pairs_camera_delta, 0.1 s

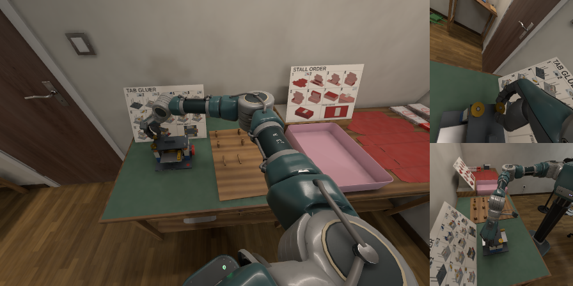R -286 -30 688, -1 67 74, -90 -32 28, 18, tips 12 30 123, 24 62 124, 7 65 125, -9 40 60, -21 40 55. Base. Head -30 47. Camera 620, 0 -68 -73

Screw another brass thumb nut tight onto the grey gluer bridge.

position x=+0 y=-2 z=+0 rotation rx=-0.1 ry=+5.4 rz=+6.0 grip=-15 thumb thumb_x=+8 thumb_y=+31 thumb_z=-13 index index_x=-2 index_y=-11 index_z=-4 middle middle_x=-2 middle_y=-18 middle_z=-8 ring ring_x=+0 ring_y=+0 ring_z=-2 little little_x=+0 little_y=+0 little_z=-2 | base forward=+0 left=+0 turn_left=+0.0
